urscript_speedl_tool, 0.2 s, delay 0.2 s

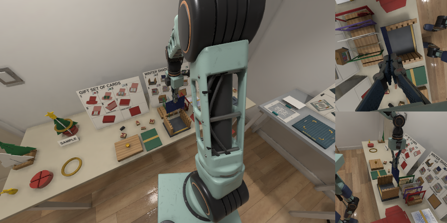R 46 488 520, 7 100 3, 43 -1 -90, 1. Base. Camera 737, 0 76 65, 100 0 0

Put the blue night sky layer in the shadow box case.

speedl(in_tool([-0.019, -0.012, 0.049, 0.00, 0.00, 0.00]), a=5)
rq_move(255)
set_base([0.000, 0.000, 0.00])
